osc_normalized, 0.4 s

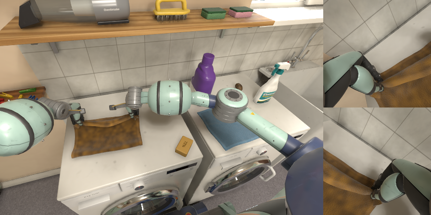R 626 172 90, 0 0 -100, 100 -7 0, 0, tips 16 39 125, 22 53 126, 2 49 125, -12 47 122. L 641 400 91, 0 -1 -100, -100 6 0, 0, tips 16 -39 125, 22 -54 127, 1 -50 125, -12 -47 122. Camera 105 215 652, 66 -24 -71, -30 -95 4

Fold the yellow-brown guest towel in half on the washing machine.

[0.171, -0.008, -0.240, -0.003, 0.009, 0.000, 1.00, 0.000, 0.000, 0.000, 0.000, 0.000, 0.000, 0.000, 0.000, 0.000, 0.000, 0.000, 0.000, 0.171, -0.017, -0.235, 0.000, 0.000, 0.000, 1.00, 0.000, 0.000, 0.000, 0.000, 0.000, 0.000, 0.000, 0.000, 0.000, 0.000, 0.000, 0.000]
